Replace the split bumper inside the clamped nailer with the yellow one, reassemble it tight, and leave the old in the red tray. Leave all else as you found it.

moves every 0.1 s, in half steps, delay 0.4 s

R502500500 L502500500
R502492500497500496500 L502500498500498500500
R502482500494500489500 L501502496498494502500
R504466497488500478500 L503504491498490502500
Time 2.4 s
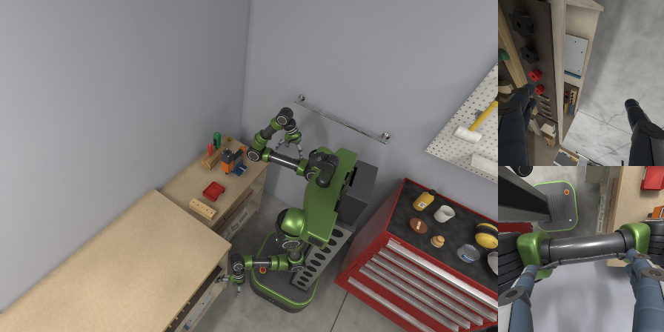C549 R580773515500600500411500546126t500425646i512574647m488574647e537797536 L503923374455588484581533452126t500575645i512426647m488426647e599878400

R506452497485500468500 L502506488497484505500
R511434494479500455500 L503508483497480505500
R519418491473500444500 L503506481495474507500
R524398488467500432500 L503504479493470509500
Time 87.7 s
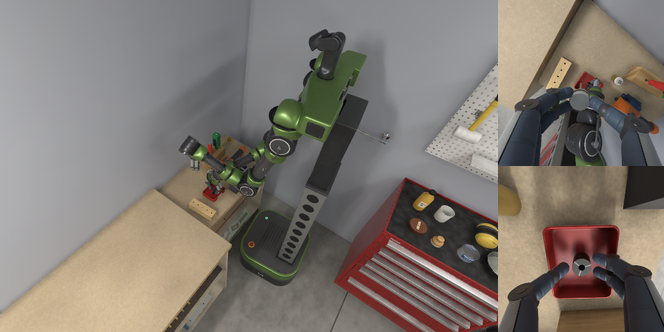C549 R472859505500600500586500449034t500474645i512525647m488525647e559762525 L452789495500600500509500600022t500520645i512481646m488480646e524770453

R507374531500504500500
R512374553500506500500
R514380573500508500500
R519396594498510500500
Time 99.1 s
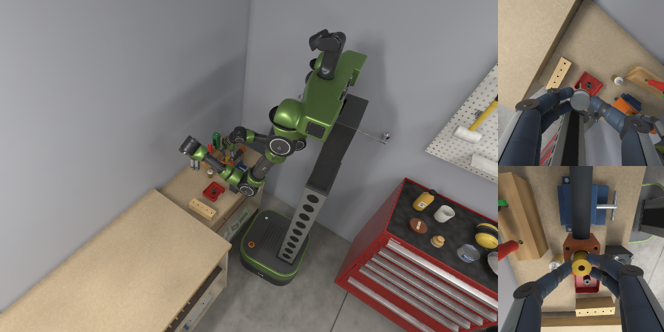C549 R492824544497600493587499450020t500480645i512516647m488518646e595774542 L452789495500600500509500600023t500521645i512482646m488481646e524770453

Rt500499500i500501500m500501500 Lt500490497i500508497m500507498
Rt500498500i500502500m500502500
Rt500496500i500503500m500503500
Rt500495500i500504500m500504500
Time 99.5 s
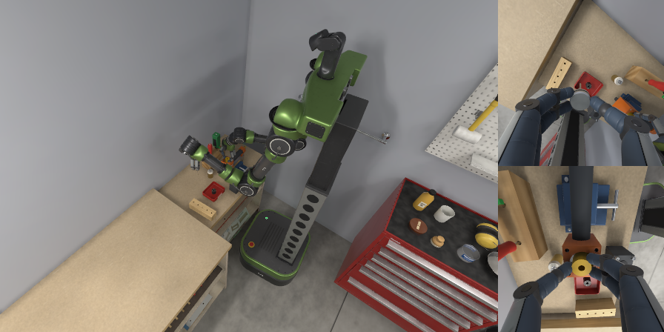C549 R492825544497600493587499450020t500480645i512516647m488518646e595774542 L452789495500600500509500600023t500521645i512482646m488481646e524770453

Rt500494500i500506500m500504500
Rt500495500
Rt500496500
Rt500501500i500503500
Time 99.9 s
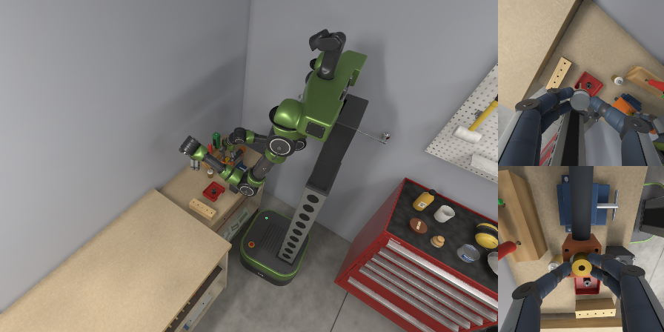C549 R492825544497600493587499450025t500478645i512519647m488521647e595774542 L452789495500600500509500600022t500521645i512482646m488481646e524770453

hold
Ri500503500
Ri500503500
hold
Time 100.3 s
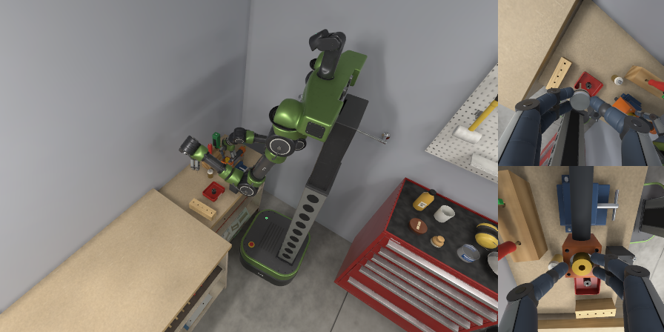C549 R492825544497600493587499450035t500472645i512523647m488524647e595774542 L452789495500600500509500600022t500521645i512482646m488481646e524770453

hold
R502494500
R502486500 L505498503
R502474500 L517498516500504500500
R502460502t500496500i500504500m500505500 L532500535500510500500
R501440506t500488500i500511500m500513500 L554500560500520500500
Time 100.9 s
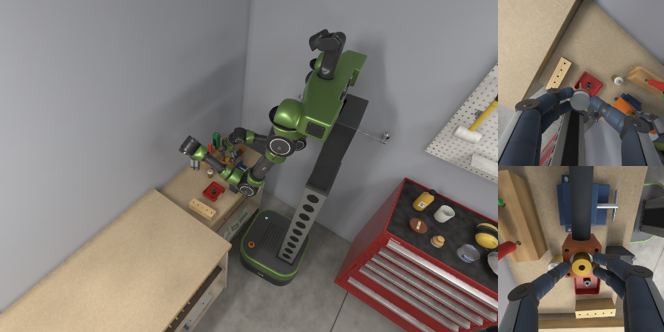C549 R492825544497600493587499450034t500474645i512525646m488524647e595774542 L452789495500600500509500600022t500521645i512482646m488481646e524770453

R498424514500502500500 L571502580500526500500
R488418540502506500500m500508500 L584502596500530500500
R480424568504510499500 L591502603502532500500
R471440596504514497500 L594502607502534500500
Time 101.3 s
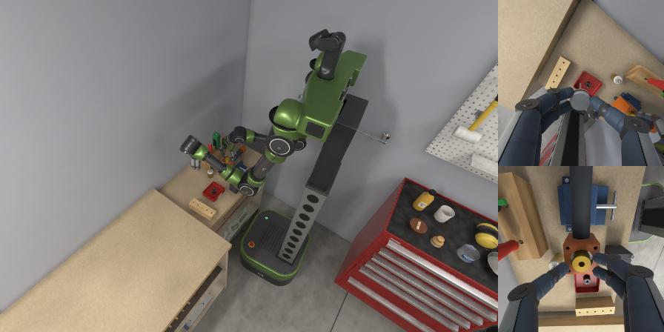C549 R492822544497600493587499450036t500473645i512527646m488525647e595774542 L453789497500600500510500599022t500521645i512482646m488481646e525771454

R467456611506516497500 L594504607502534500500
R464468619506518497500 L594504607500534500500
R463474623506518497500 L594504607500534500500
R463476625506520497500 L594504607502534500500
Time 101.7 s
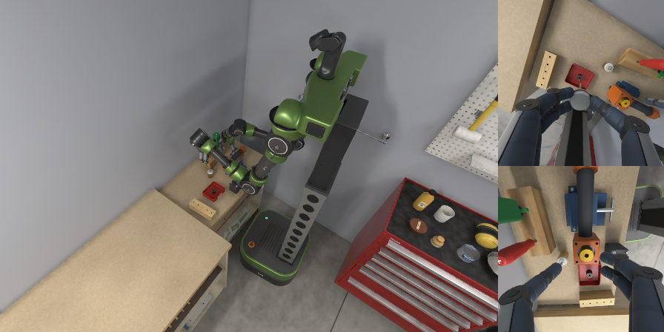C549 R491812547496600493586500449056t500463645i512536646m488536647e592774542 L463789508500600500523501597022t500521645i512482646m488481646e529771457

R463476623506518497500 L589506601502532500500
R464478617506518497500 L571520580502526500500
R467480609506516497500 L551536555502518500500
R473482587506514497500 L529540530
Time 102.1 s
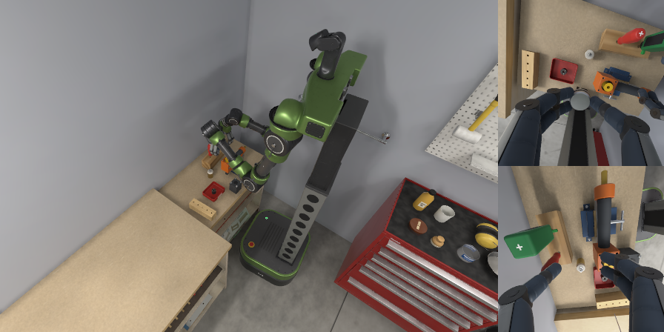C549 R484805567498600496580499440057t500462645i512536646m488537647e582772545 L479790527499600499543501590022t500521645i512482646m488481646e531771461

R480486566504510499500 L514534512
R490490538 L507522503
hold
hold
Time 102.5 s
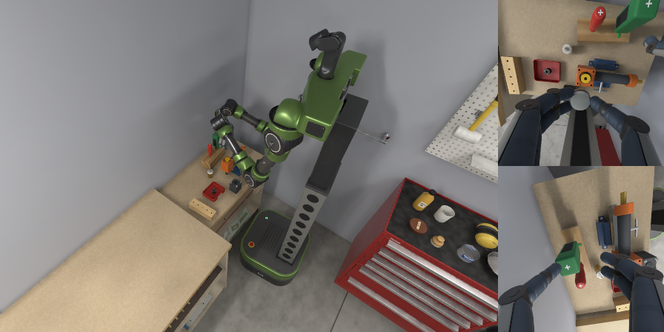C549 R478801586499600498574499433057t500462645i512536646m488537647e572769551 L491793541499600500556501583022t500521645i512482646m488481646e533770466

hold
hold
Li500507498
hold
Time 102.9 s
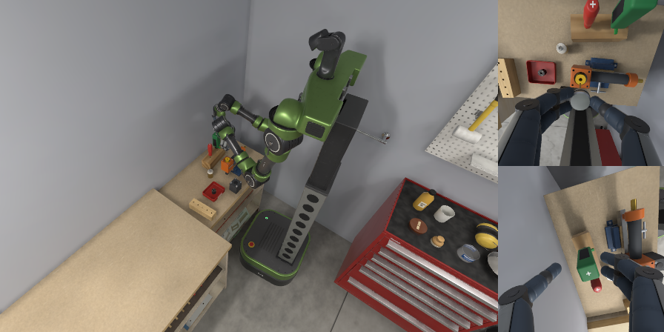C549 R476800594500600500571500430057t500462645i512536646m488537647e567767554 L492797543500600500557500582022t500521645i512482646m488481646e534771465

hold
hold
hold
R502498498
hold
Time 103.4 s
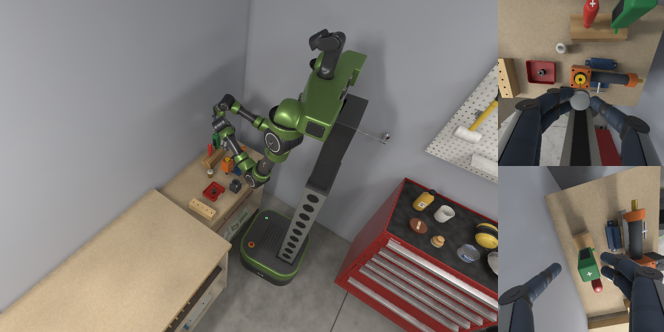C549 R476800594500600500571500430057t500462645i512536646m488537647e567767554 L492798543500600501557500582022t500521645i512481646m488481646e534771465

R499498496
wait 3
R502498500
L502500498t500489496i500508497m500508497
L502510498t500488495i500509497m500509497
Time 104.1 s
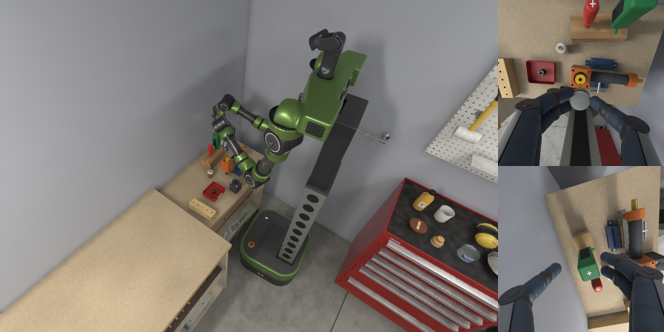C549 R475800594500600500571500430057t500462645i512536646m488537647e567767554 L492798543500600501557500582022t500521645i512481646m488481646e534771465

L500522498
L500532498t500489496
L500536498
L502534498500500500500
L502534498
L502532498
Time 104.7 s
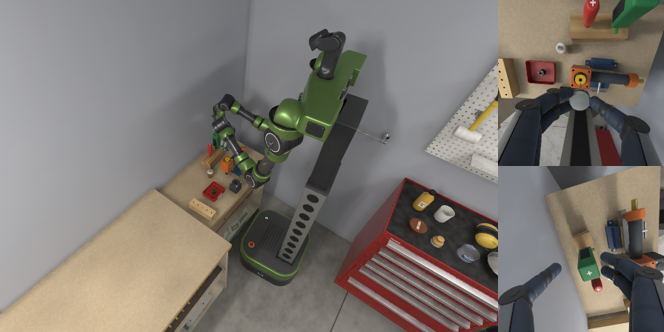C549 R475800594500600500571500430057t500462645i512536646m488537647e567767554 L492799543500600501557500582022t500520645i512481646m488481646e534771465

L504534497
L504532497
L502530498
L502524500
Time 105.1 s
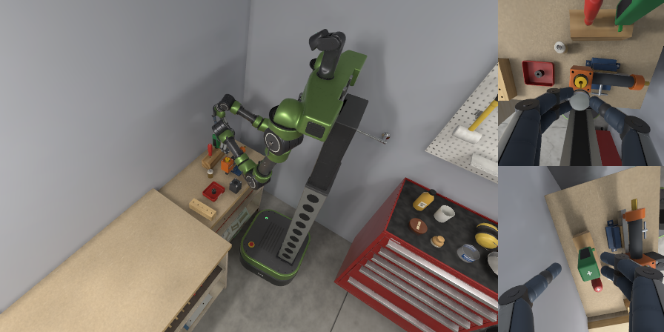C549 R475800594500600500571500430057t500462645i512536646m488537647e567767554 L492804543500600500557500582022t500520644i512481646m488481646e535771464

L502520500
hold
hold
hold
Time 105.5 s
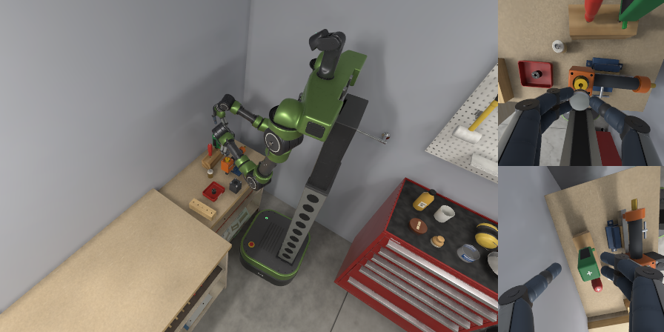C549 R475800594500600500571500430057t500462645i512536646m488537647e567767554 L492810543500600500557500582022t500520644i512481646m488481646e536772463

L502500498
hold
hold
L500510498
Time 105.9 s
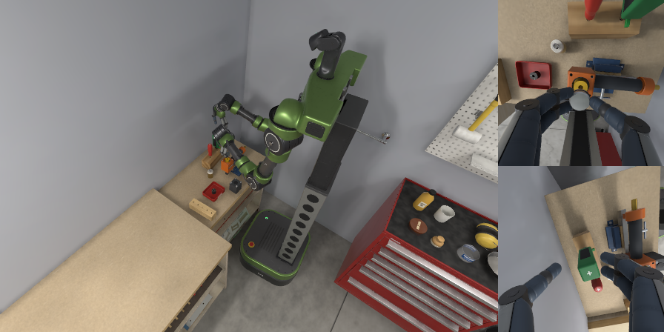C549 R475800594500600500571500430057t500462645i512536646m488537647e567767554 L492812543500600500557500582022t500520644i512481646m488481646e536772462

L500524500
L502536500
L502540500
L502538498
L502534498
L502526498
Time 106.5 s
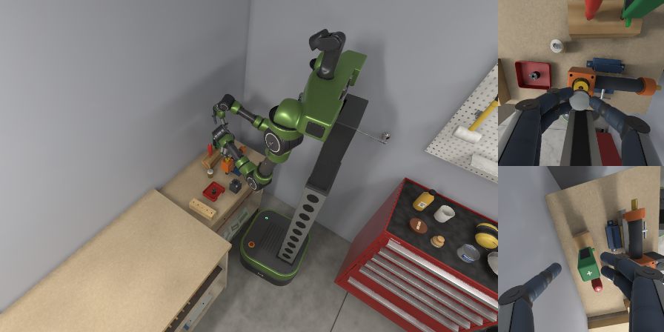C549 R475800594500600500571500430057t500462645i512536646m488537647e567767554 L492813543500600500557500582022t500520644i512481646m488481646e536772462

L502518498t500492498i500507498m500507498
Lt500497499i500502499m500502499
Lt500501500i500499500m500499500
Lt500502500i500498500m500498500
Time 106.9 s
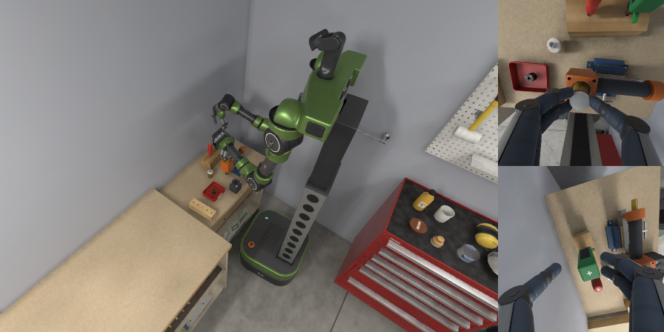C549 R475800594500600500571500430057t500462645i512536646m488537647e567767554 L492820543500600500557500582022t500520644i512481646m488481646e537772462

Lt500503500i500497500m500497500
Lt500504500i500496500m500496500
Lt500505500i500494500m500495500
hold
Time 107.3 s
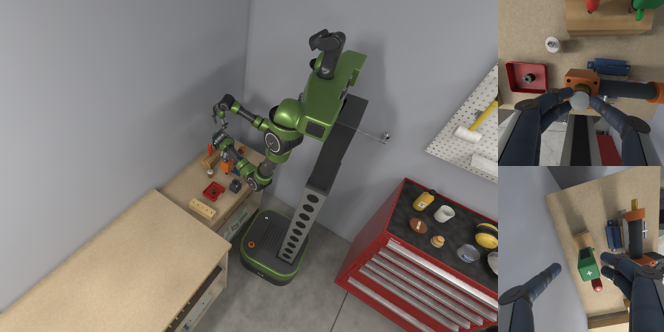C549 R475800594500600500571500430057t500462645i512536646m488537647e567767554 L492823543500600500557500582024t500521645i512481646m488480646e537772461

Lm500497500
hold
hold
hold
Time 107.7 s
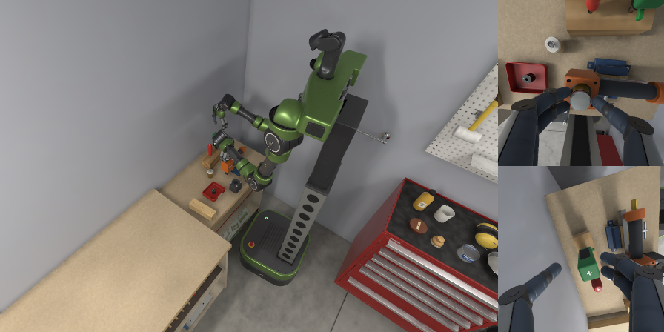C549 R475800594500600500571500430057t500462645i512536646m488537647e567767554 L492823543500600500557500582033t500526645i512476646m488476646e537772461

L502494500
L502486500
L502470500
L498458500t500505500i500495500m500495500
L483460507t500507500i500493500m500493500
L462474514
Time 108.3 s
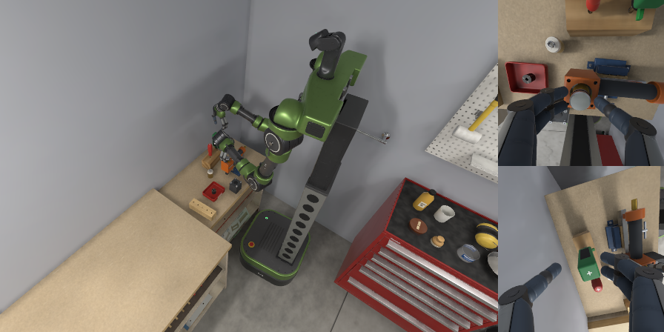C549 R475800594500600500571500430057t500462645i512536646m488537647e567767554 L492823543500600500557500582038t500528645i512473646m488473646e537772461

L437508522
L417542523
L404568509498500500500
L401578487
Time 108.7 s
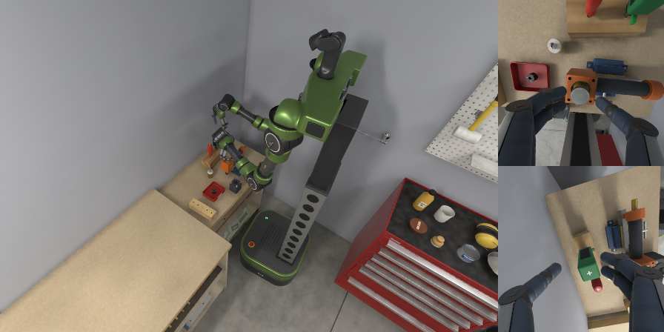C549 R475800594500600500571500430057t500462645i512536646m488537647e567767554 L492818543500600500557500582045t500532645i512470646m488469646e536772462

L407580464
L417580448
L440578451
L462572464
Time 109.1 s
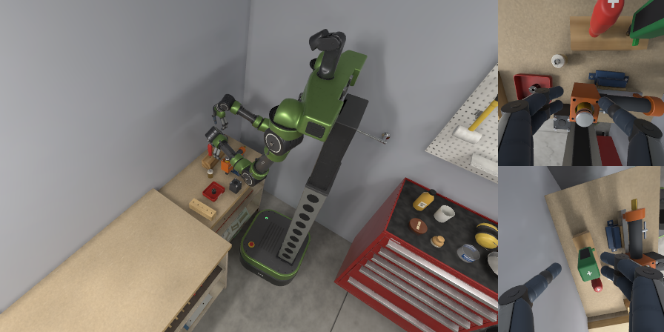C549 R475800594500600500571500430057t500462645i512536646m488537647e567767554 L480822547500600500557500582051t500535645i512466646m488466646e529769469

L483556480
L493538491
L498522498500500500500
hold
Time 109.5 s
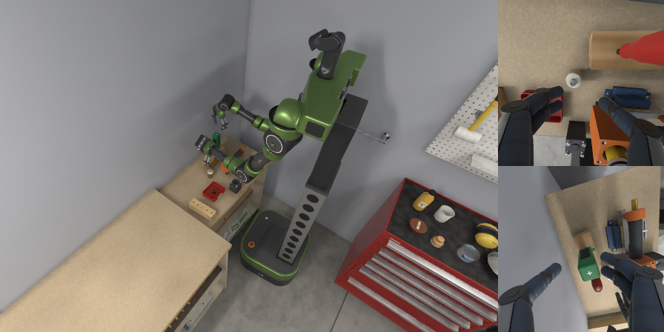C549 R475800594500600500571500430057t500462645i512536646m488537647e567767554 L468833542500600499557500582051t500535645i512466646m488466646e521766470

hold
L502500498
L502500498
hold
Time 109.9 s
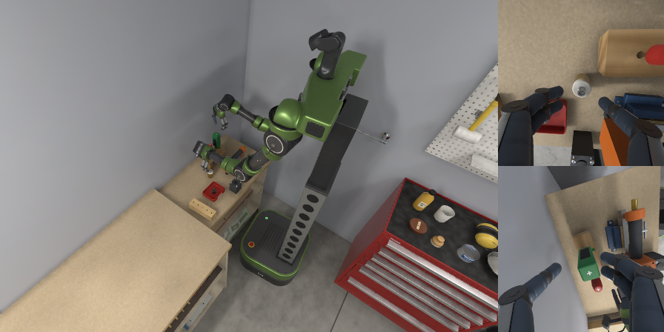C549 R475800594500600500571500430057t500462645i512536646m488537647e567767554 L464842538500600500557500582051t500535645i512466646m488466646e519765471

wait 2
L504514501
L505530503
L505544503
L502552502t500496500i500504500m500504500
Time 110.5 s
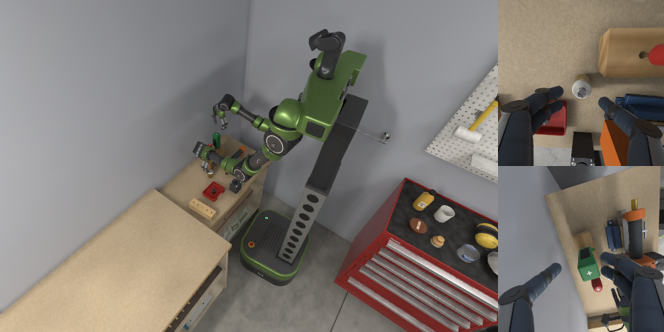C549 R475800594500600500571500430057t500462645i512536646m488537647e567767554 L464843538500600499557500582051t500535645i512466646m488466646e519765471

L502552500m500505500
L502548498t500496500i500504500
L502536498502500502500t500496500i500504500m500504500
L502526498t500496500i500504500m500505500
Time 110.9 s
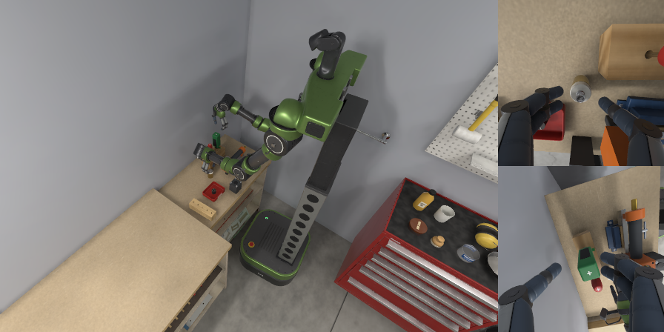C549 R475800594500600500571500430057t500462645i512536646m488537647e567767554 L464848539500600499557500582051t500535645i512466646m488466646e518764472

L502516498t500496500i500504500
L502508500t500496500i500504500m500504500
L502504500t500496500i500504500m500504500
Lt500496500i500504500m500504500
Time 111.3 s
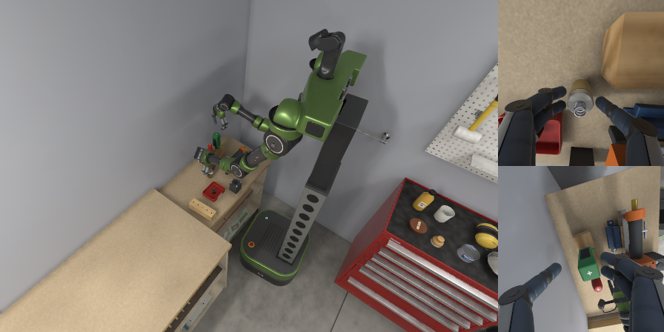C549 R475800594500600500571500430057t500462645i512536646m488537647e567767554 L464855539500600500557500582041t500529645i512471646m488471646e514762475

Lt500501500i500501500m500499500
Lt500497499i500503499m500503499
Lt500491497i500506498m500507498
Lt500489497i500507498m500509498
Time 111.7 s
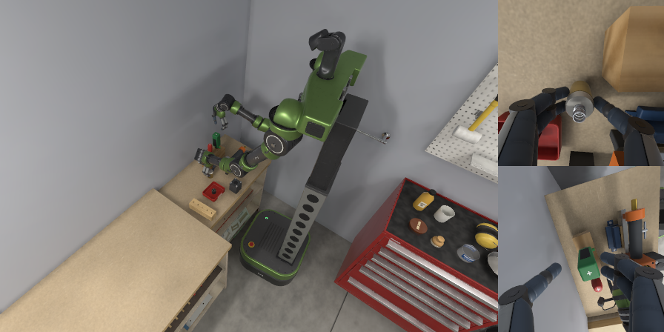C549 R475800594500600500571500430057t500462645i512536646m488537647e567767554 L464857539500600500557500582033t500525645i512475646m488475646e514762475

Lt500492498i500505499m500506499
Li500506499m500506499
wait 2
L502492498
L502486498
L502476498
L502466500
L502450500
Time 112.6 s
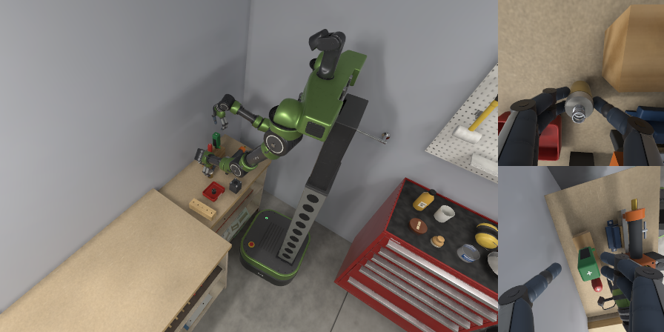C549 R475800594500600500571500430057t500462645i512536646m488537647e567767554 L464857539500600500557500582031t500524645i512476646m488476646e514761475

L502434498
L502408500i500507498m500507498
L502386498t500491498i500508498m500508498
L502366500t500490497i500509497m500509497
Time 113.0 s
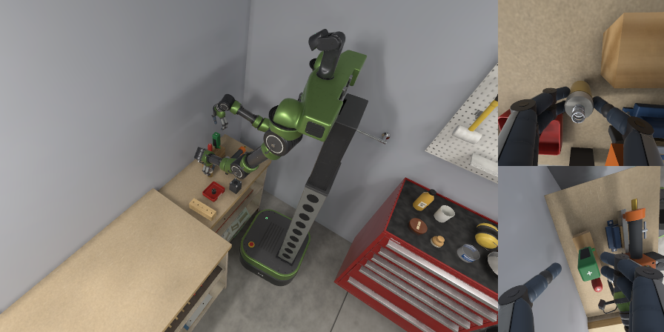C549 R475800594500600500571500430057t500462645i512536646m488537647e567767554 L464854539500600500557500582031t500524645i512476646m488476646e515763474

L504356497t500489497m500510497
L514352500
L531356503
L564374508
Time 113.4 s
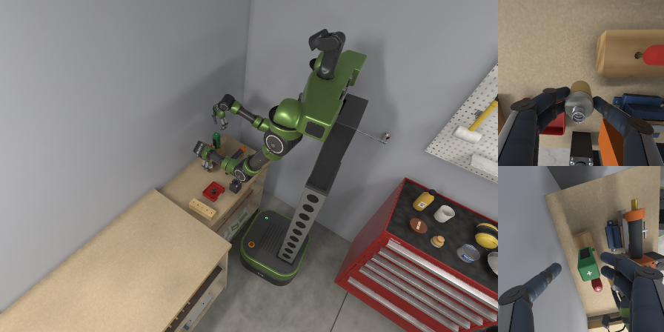C549 R475800594500600500571500430057t500462645i512536646m488537647e567767554 L464842539500600501557500582030t500524645i512476646m488476646e519765471

L593396514
L622424515
L632450517
L616486514
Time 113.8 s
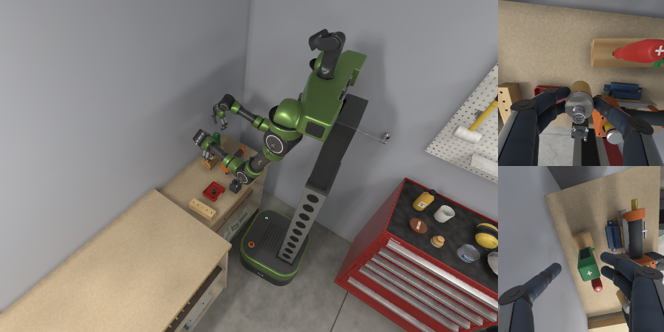C549 R475800594500600500571500430057t500462645i512536646m488537647e567767554 L466820539500600501557500582030t500524645i512477646m488477646e522767469

L585516511
L549530504
L525528502
L510520500
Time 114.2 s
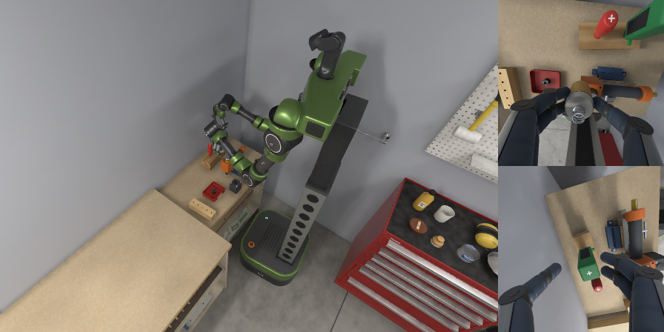C549 R475800594500600500571500430057t500462645i512536646m488537647e567767554 L484805542499600500557500582030t500524645i512477646m488477646e530770466

hold
hold
hold
hold
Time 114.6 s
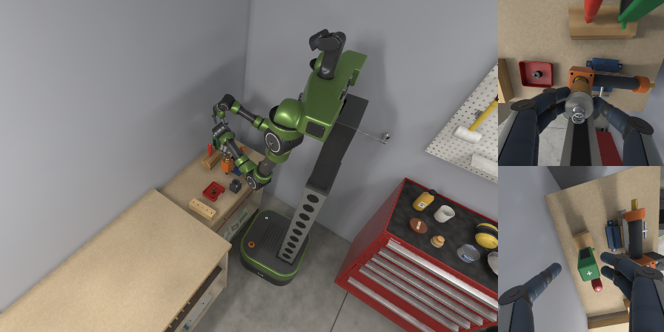C549 R475800594500600500571500430057t500462645i512536646m488537647e567767554 L492809543500600500557500582030t500524645i512477646m488477646e536771463

L502502498
L502506498
L502512498
L502514498
L502514498
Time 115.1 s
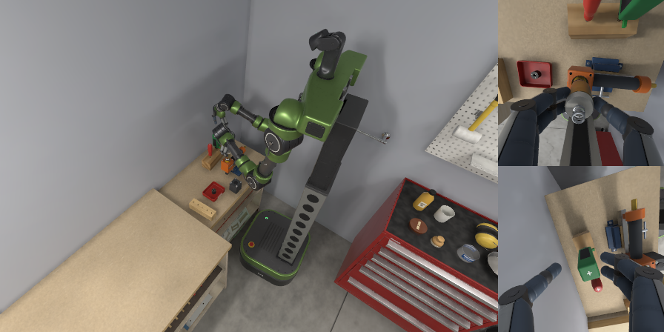C549 R475800594500600500571500430057t500462645i512536646m488537647e567767554 L493810543500600500557500582030t500524645i512477646m488477646e536772463

L502514498
L502514498
L502514500
L500514500
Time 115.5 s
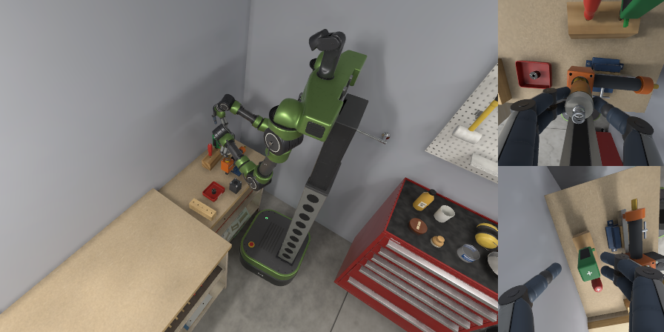C549 R475800594500600500571500430057t500462645i512536646m488537647e567767554 L493812543500600500557500582030t500524645i512477646m488477646e536772463

L500514500
L502510498
L502506498
hold
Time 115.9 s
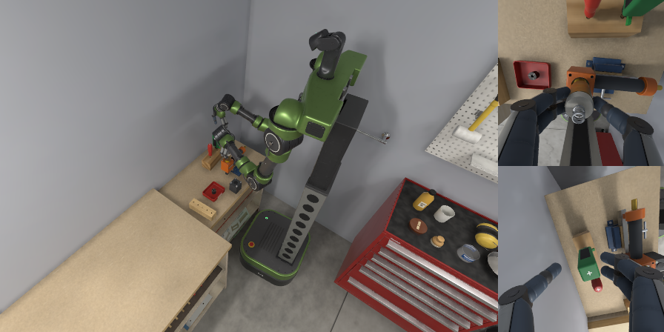C549 R475800594500600500571500430057t500462645i512536646m488537647e567767554 L493815543500600500557500582030t500524645i512477646m488477646e537772462

hold
hold
L504502497503500506500
L506504497506500511500
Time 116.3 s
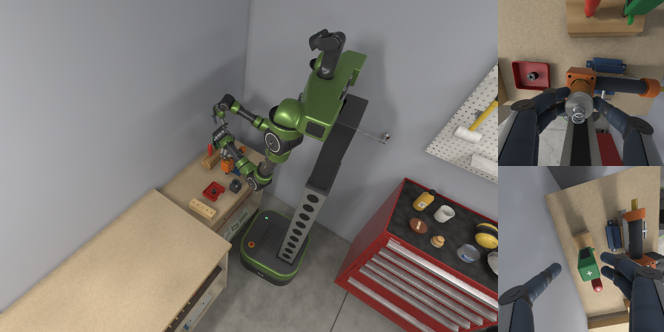C549 R475800594500600500571500430057t500462645i512536646m488537647e567767554 L493816543500600500557500582030t500524645i512477646m488477646e537772462

L507508495510500515500
L507508495511500517500
L505506495510500513500
L504506497
L504502497
